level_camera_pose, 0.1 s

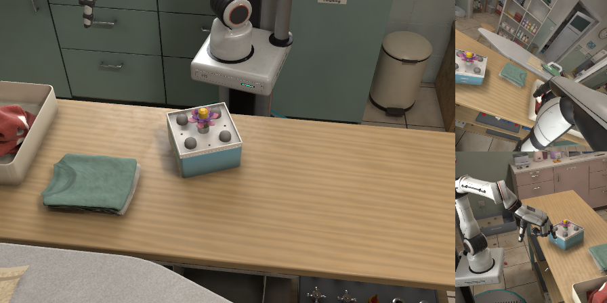R -339 797 1333, 0 100 0, -32 0 -95, 100, tips 21 -16 175, 22 148 176, 8 63 113, -15 56 101, -30 53 98. Camera 1087, 1 72 70, 100 -1 0
R415699583500600500468500405100t500500500i500500500m500500500r500500500l500500500

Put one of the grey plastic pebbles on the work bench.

Rm500499492r500500497l500501491
